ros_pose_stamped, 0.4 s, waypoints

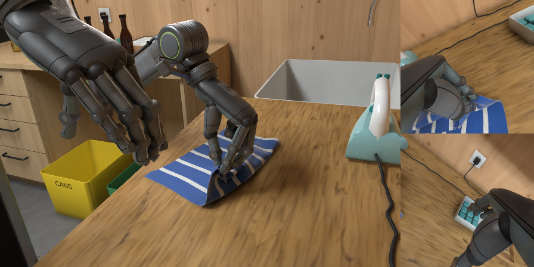R 680 -202 226, 0 0 -100, 100 0 0, 114, tips 18 -13 147, 25 124 148, 5 125 149, -15 125 145, -33 123 122. L 740 26 63, -7 -22 -97, -100 -3 8, 0, tips 18 -45 148, 29 -58 149, 7 -58 150, -12 -51 66, -26 -50 60. Camera 961 -512 410, -40 81 -43, 91 41 -7
right_pose: {position: {x: 0.6799, y: -0.2025, z: 0.2255}, orientation: {x: -0.707, y: -0.707, z: 0.001, w: 0.001}}
right_gripper: {position: 0.1142}
right_thumb: {thumb_x: 0.0177, thumb_y: -0.0126, thumb_z: 0.1470}
right_index: {index_x: 0.0251, index_y: 0.1241, index_z: 0.1484}
right_middle: {middle_x: 0.0047, middle_y: 0.1246, middle_z: 0.1491}
right_ring: {ring_x: -0.0149, ring_y: 0.1251, ring_z: 0.1447}
right_little: {little_x: -0.0334, little_y: 0.1230, little_z: 0.1224}
left_pose: {position: {x: 0.7399, y: 0.0264, z: 0.0629}, orientation: {x: 0.715, y: -0.689, z: 0.052, w: 0.105}}
left_gripper: {position: 0.0000}
left_thumb: {thumb_x: 0.0178, thumb_y: -0.0447, thumb_z: 0.1484}
left_index: {index_x: 0.0292, index_y: -0.0578, index_z: 0.1490}
left_middle: {middle_x: 0.0073, middle_y: -0.0579, middle_z: 0.1496}
left_ring: {ring_x: -0.0119, ring_y: -0.0509, ring_z: 0.0664}
left_little: {little_x: -0.0261, little_y: -0.0499, little_z: 0.0602}

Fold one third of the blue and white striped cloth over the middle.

right_pose: {position: {x: 0.6798, y: -0.2026, z: 0.2255}, orientation: {x: -0.707, y: -0.707, z: 0.000, w: 0.000}}
left_pose: {position: {x: 0.7886, y: 0.0148, z: 0.0670}, orientation: {x: 0.672, y: -0.739, z: 0.025, w: 0.040}}
left_thumb: {thumb_x: 0.0190, thumb_y: -0.0614, thumb_z: 0.1428}
left_index: {index_x: 0.0263, index_y: -0.0516, index_z: 0.1463}
left_middle: {middle_x: 0.0068, middle_y: -0.0505, middle_z: 0.1458}
left_ring: {ring_x: -0.0122, ring_y: -0.0512, ring_z: 0.0665}
left_little: {little_x: -0.0253, little_y: -0.0491, little_z: 0.0607}
